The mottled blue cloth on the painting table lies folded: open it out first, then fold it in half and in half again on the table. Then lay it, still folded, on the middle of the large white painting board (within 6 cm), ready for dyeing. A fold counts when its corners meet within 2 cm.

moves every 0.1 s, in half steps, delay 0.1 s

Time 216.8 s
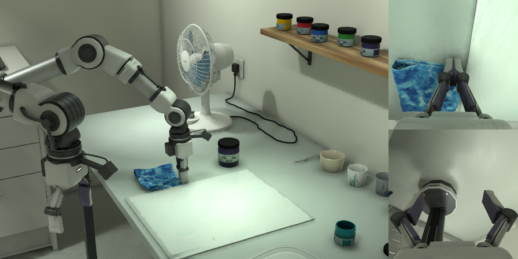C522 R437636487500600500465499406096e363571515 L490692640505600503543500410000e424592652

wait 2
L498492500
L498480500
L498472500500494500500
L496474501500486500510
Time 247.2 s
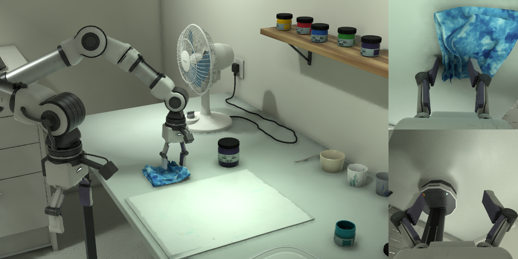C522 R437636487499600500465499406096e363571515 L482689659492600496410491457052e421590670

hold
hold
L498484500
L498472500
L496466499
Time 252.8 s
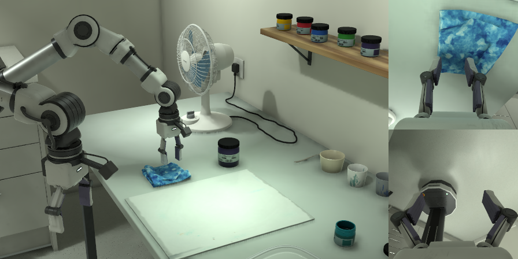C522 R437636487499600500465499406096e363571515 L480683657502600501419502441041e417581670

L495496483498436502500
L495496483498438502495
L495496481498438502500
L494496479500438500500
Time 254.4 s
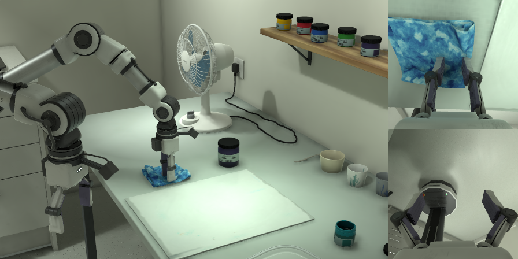C522 R437636487499600500465499406096e363571515 L478690643500600500543501410031e420584658

hold
L498500500
L498504500
L498504500
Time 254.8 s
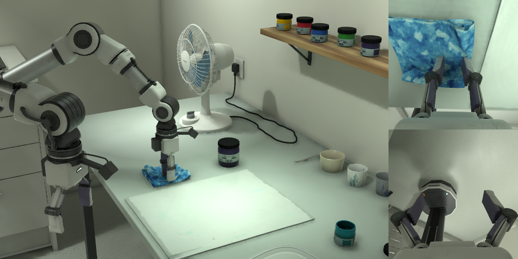C522 R437636487499600500465499406096e363571515 L478690643500600500543500410031e420584658

L498504500
L498504500
L498504500500500498497
L498504500500500500509
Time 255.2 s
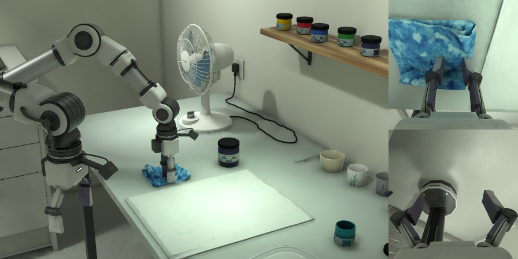C522 R437636487499600500465499406096e363571515 L478692643500600500543500410031e420585657

L498504502500500500495
hold
L498504502500500500490
L500506502
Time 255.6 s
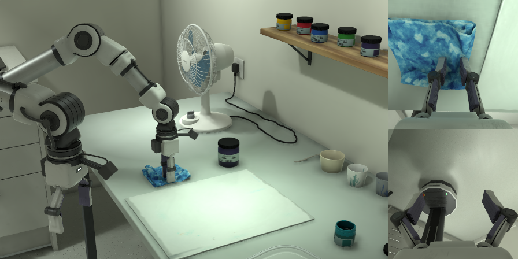C522 R437636487500600500465499406096e363571515 L478692643501600500543500410021e420585658

L500506502502500500492
L499504504
L499504504502500500496
L502504502
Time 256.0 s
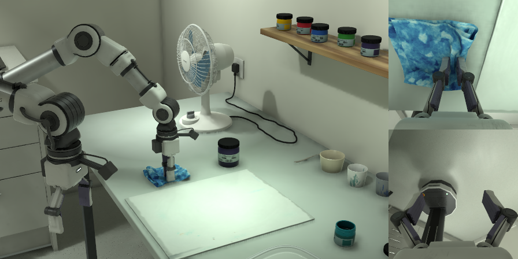C522 R437636487500600500465499406096e363571515 L479692643501600500543500410009e420585658

L500504502
L500506502
L502504502
L502504502
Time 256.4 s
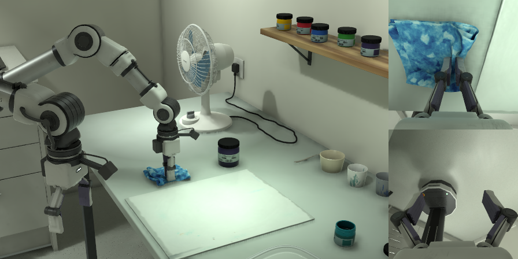C522 R437636487500600500465499406096e363571515 L479692643501600500543500410007e420586657

L501506504500500500495
hold
hold
hold
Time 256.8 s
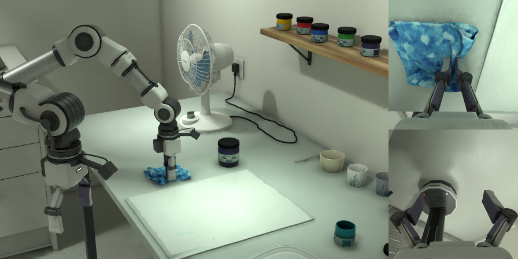C522 R437636487500600500465499406096e363571515 L480692643501600500543500410007e421586658

hold
hold
hold
L498502500
L501492494500498502500
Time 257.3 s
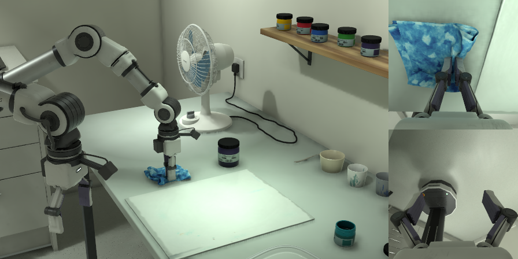C522 R437636487500600500465499406096e363571515 L480692643501600500543500410005e421586658

L504480489
L507470481
L510464475
L513464470
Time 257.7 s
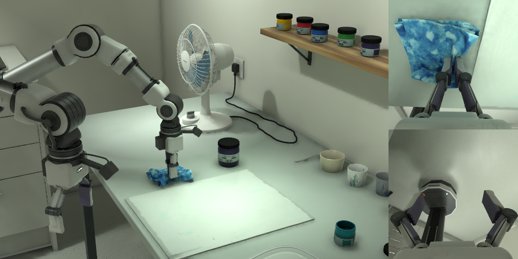C522 R437636487499600500465499406096e363571515 L482687640500600500544500410004e420585656

L518468467
L523476459498500500500
L526482454496500497500
L529490450497500493500
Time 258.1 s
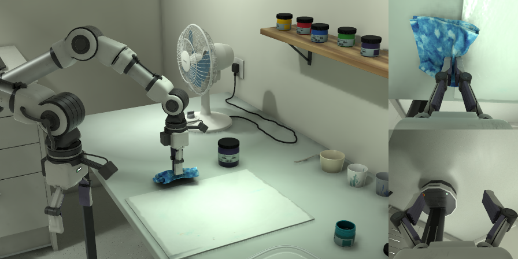C522 R437636487499600500465499406096e363571515 L486682632500600500544500410004e420585650

L532492447497500491500
L532496445497500491500
L532496443495500491500
L532500443494500489500
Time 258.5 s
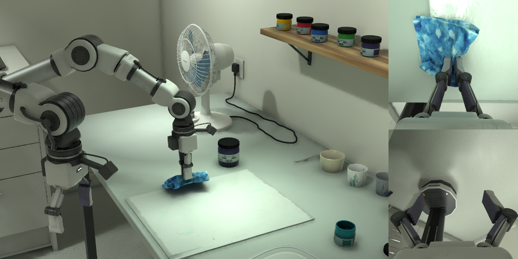C522 R437636487500600500465499406096e363571515 L494680621504600498544497410004e422591641

L532502445494500487500
L530504444493500483500
L532508445491500480500
L532510445492500478500
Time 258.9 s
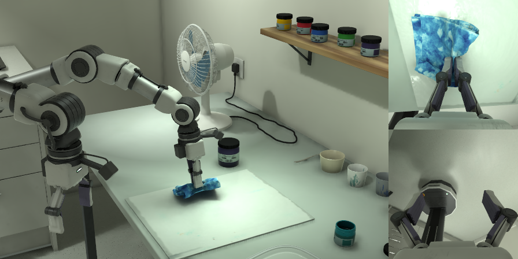C522 R437636487499600500465499406096e363571515 L501681609514599494543489410003e423597634

L532510447492500478500
L527512452493500484500
L526516458496500489500
L523520461
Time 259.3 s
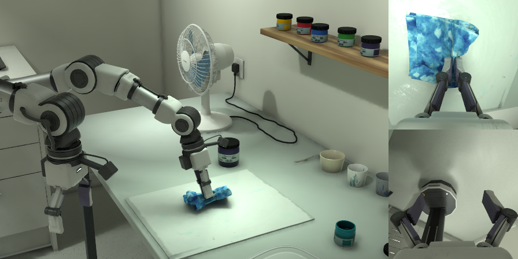C522 R437636487500600500465499406096e363571515 L508684597526596490541480411003e423603628

L518520467
L513520474
L510516479
L504510489
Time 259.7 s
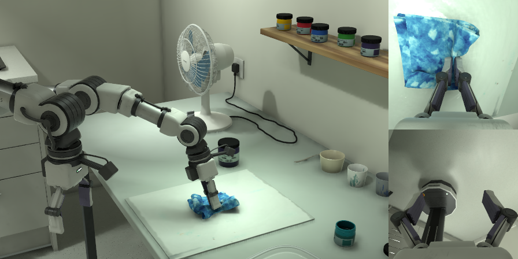C522 R437636487500600500465499406096e363571515 L512689590527596490541479411003e425617624

hold
hold
hold
L491498503500500500510
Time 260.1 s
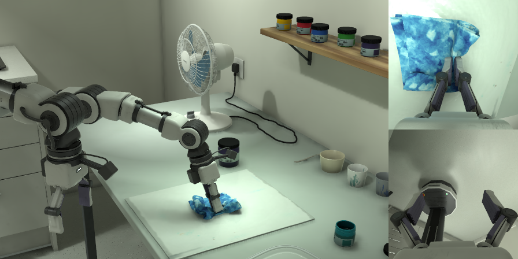C522 R437636487500600500465499406096e363571515 L513690589527596489541479411003e425623623

L491498503500500500518
L492498501
L491500503500500500508
hold
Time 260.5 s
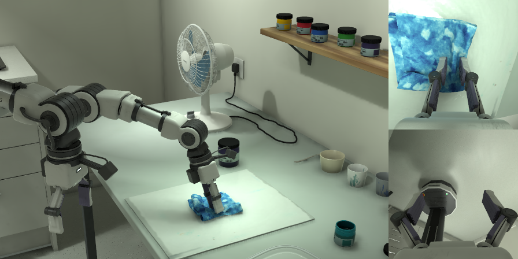C522 R437636487500600500465500406096e363571515 L513689589527596489541479411021e425622623

L493496505500500500503
L491478506
L486456510
L485442518500500502500
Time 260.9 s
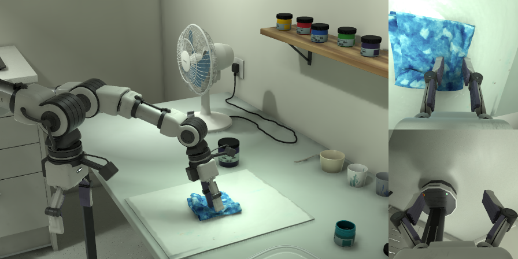C522 R437637487499600500465499406096e363571515 L512687590527596489541479411032e425619623

L486440524501500504500
L490440533503500507500
L494444535503500507500
L496464526
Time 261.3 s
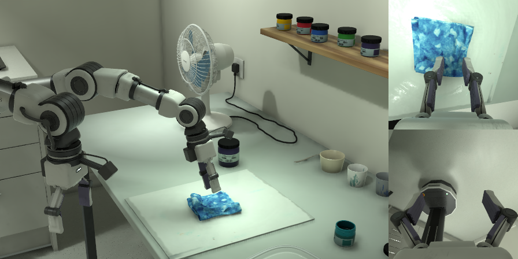C522 R437636487499600500465500406096e363571515 L510674595524596490541481411032e423607626

L496486511502500502500
hold
hold
hold
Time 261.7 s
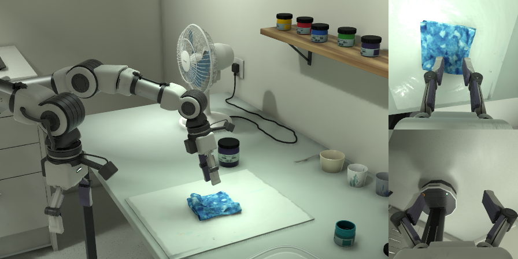C522 R437636487499600500465499406096e363571515 L511671597523597491541482411032e424606627

hold
L493498503
L493498503
hold
hold
